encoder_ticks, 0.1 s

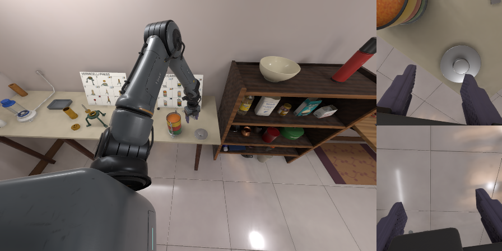R joints 25 1 -1 75 5 -100 -5, 574 -254 887, 0 0 -100, 0 -100 0, 94. L joints -37 127 -33 97 -12 21 43, 300 643 964, 0 0 -100, 96 28 0, 60. Torso joints 513. Base. Head 80 52. Camera 173 74 1639, 11 61 -79, 98 -17 0
2335,2056,2038,2901,2109,907,1994,94,1626,3493,1668,3156,1906,2291,2535,60,513,0,0,2048,2958,2641

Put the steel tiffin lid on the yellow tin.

2335,2056,2039,2900,2109,909,1993,94,1540,3501,1787,3107,1872,2306,2593,60,514,0,0,2048,2957,2640
